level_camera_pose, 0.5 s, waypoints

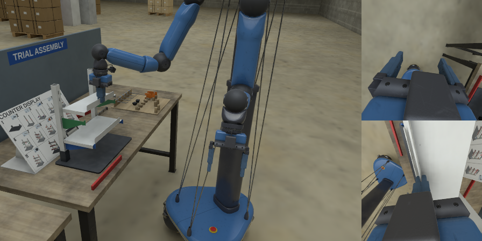R -358 512 1292, -3 100 -5, -96 -2 27, 3. L 168 530 772, -9 94 -33, -98 -3 18, 94. Base. Camera 1537, 2 42 91, 100 -4 0
R411628573497600495404498527003 L542632443491594467402497518094 B500500500

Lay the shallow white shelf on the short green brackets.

R408631572497600495404498527000
